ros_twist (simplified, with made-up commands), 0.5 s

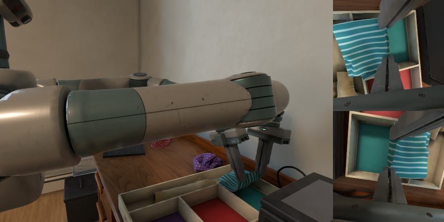R 772 -228 97, -14 0 -99, 7 100 -1, 4. L 684 -217 94, 13 -38 -92, -6 -93 37, 3. Base. Camera 158 -584 423, 52 84 -18, 85 -52 2

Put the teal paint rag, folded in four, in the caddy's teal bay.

right_twist: {linear: {x: -0.002, y: -0.024, z: -0.012}, angular: {x: -0.03, y: 0.01, z: 0.00}}
right_gripper: {position: 0.000}
left_twist: {linear: {x: -0.001, y: -0.022, z: -0.015}, angular: {x: -0.01, y: 0.01, z: 0.00}}
left_gripper: {position: 0.000}
cmd_vel: {linear: {x: 0.000, y: 0.000}, angular: {z: 0.000}}
